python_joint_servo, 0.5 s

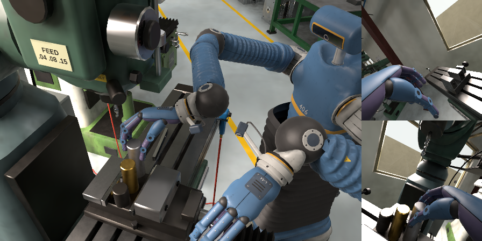R joints 118 -5 -89 67 -135 89 -70, 874 289 183, 55 18 -82, 75 -53 39, 35, tips 16 22 146, 24 72 143, 6 72 143, -10 65 137. L joints 133 69 -98 99 59 -75 69, 778 573 230, 47 0 -88, -72 -58 -38, 65, tips 15 -1 143, 23 -82 142, 6 -82 142, -10 -82 138. Torso joints 275. Camera 907 831 733, -21 -74 -64, -96 27 0
right.servo_j([2.057, -0.094, -1.548, 1.172, -2.350, 1.552, -1.229])
right.gripper.move(0.035)
right.move_thumb(0.016, 0.022, 0.146)
right.move_index(0.024, 0.072, 0.143)
right.move_middle(0.006, 0.072, 0.143)
right.move_ring(-0.010, 0.065, 0.137)
left.servo_j([2.315, 1.212, -1.702, 1.725, 1.022, -1.309, 1.202])
left.gripper.move(0.065)
left.move_thumb(0.015, -0.001, 0.143)
left.move_index(0.023, -0.082, 0.142)
left.move_middle(0.006, -0.082, 0.142)
left.move_ring(-0.010, -0.082, 0.138)
torso.move(0.275)

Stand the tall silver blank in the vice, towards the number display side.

right.servo_j([2.048, -0.093, -1.557, 1.184, -2.357, 1.551, -1.215])
right.gripper.move(0.021)
right.move_thumb(0.019, 0.059, 0.141)
right.move_index(0.020, 0.044, 0.133)
right.move_middle(0.006, 0.055, 0.137)
right.move_ring(-0.010, 0.065, 0.138)
left.servo_j([2.315, 1.213, -1.702, 1.725, 1.022, -1.309, 1.202])
left.move_middle(0.006, -0.082, 0.143)
